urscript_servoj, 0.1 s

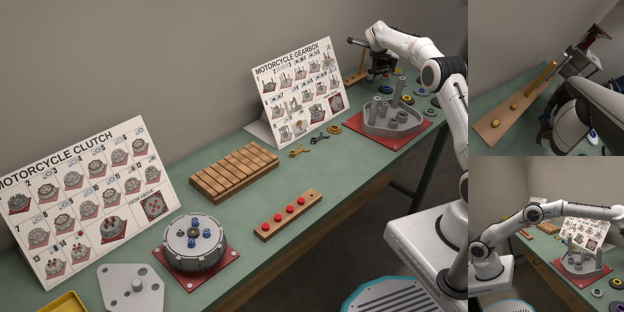R joints 11 55 46 -49 64 41, 867 -232 869, 0 0 -100, 56 -83 0, 3, tips 24 47 154, 26 82 157, 9 61 104, -14 57 93, -30 56 83. Torso joints 415. Base. Camera -429 882 1727, 73 -26 -63, -34 -94 -1
servoj([0.1847, 0.9675, 0.7997, -0.8567, 1.1233, 0.7142])
rq_move(250)
set_thumb([0.024, 0.047, 0.154])
set_index([0.026, 0.082, 0.157])
set_middle([0.009, 0.061, 0.104])
set_ring([-0.014, 0.057, 0.093])
set_little([-0.030, 0.056, 0.083])
set_torso([0.415])
set_base([0.000, 0.000, 0.0000])

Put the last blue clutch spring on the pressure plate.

servoj([0.1775, 0.8576, 0.8922, -0.8358, 1.1226, 0.6674])
rq_move(255)
set_thumb([0.025, 0.055, 0.151])
set_index([0.027, 0.075, 0.153])
set_middle([0.009, 0.061, 0.099])
set_ring([-0.014, 0.057, 0.089])
set_little([-0.029, 0.056, 0.079])
set_base([0.000, 0.000, -0.0002])
